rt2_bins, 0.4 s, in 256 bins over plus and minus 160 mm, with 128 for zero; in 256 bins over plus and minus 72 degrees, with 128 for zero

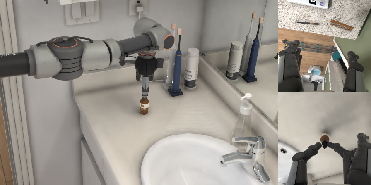R 754 -174 89, 0 0 -100, 44 90 0, 14, tips 0 -18 144, 23 90 139, 0 14 145, -23 90 139. L 665 478 297, 0 0 -100, 0 -100 0, 126, tips 0 76 145, 23 -74 147, 0 -74 147, -23 -74 147. Base. Camera 115 -1393 952, 38 76 -53, 90 -43 3

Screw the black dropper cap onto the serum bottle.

0 121 127 168 128 128 128 157 128 119 129 128 135 123 128 139 129 128 135 123 128 128 128 128 128 128 0 128 128 128 128 128 128 128 128 128 128 128 128 128 128 128
